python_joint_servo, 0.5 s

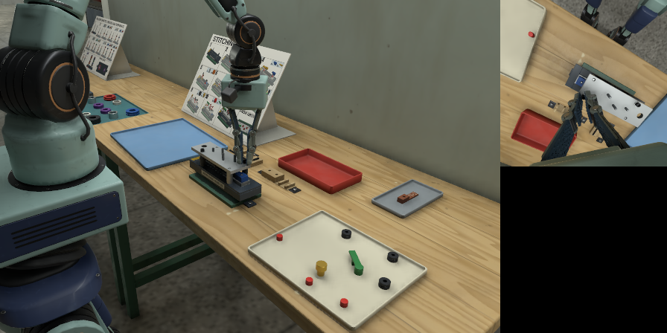R joints -31 29 -33 121 26 37 116, 437 24 105, 0 0 -100, -70 71 0, 9. Torso joints 430. Base. Camera -107 -693 522, 55 71 -45, 79 -61 1
arm.servo_j([-0.549, 0.508, -0.576, 2.108, 0.449, 0.649, 2.027])
arm.gripper.move(0.009)
torso.move(0.430)
base.move(0.000, 0.000, 0.000)

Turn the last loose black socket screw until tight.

arm.servo_j([-0.584, 0.523, -0.624, 2.104, 0.492, 0.664, 2.185])
arm.gripper.move(0.000)
